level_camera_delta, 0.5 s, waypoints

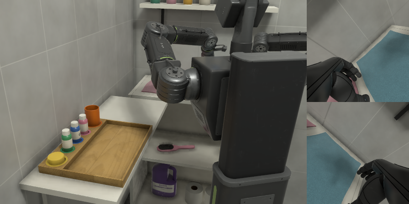R 489 405 1327, 0 100 0, 27 0 96, 75, tips 13 -4 104, 18 82 105, 3 83 105, -10 83 102, -24 83 88. L 291 398 1380, 0 100 0, -26 0 -97, 39, tips 13 -14 104, 18 -65 106, 3 -66 105, -11 -66 102, -24 -68 92. Base. Camera 538, 1 39 92, 100 -2 0

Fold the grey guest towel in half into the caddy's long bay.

R514544543500500500460t501529498i500480499m500484499r500483500l501484504 L511549544500500500502t500501500i500499500m500500500r500501500l500500500
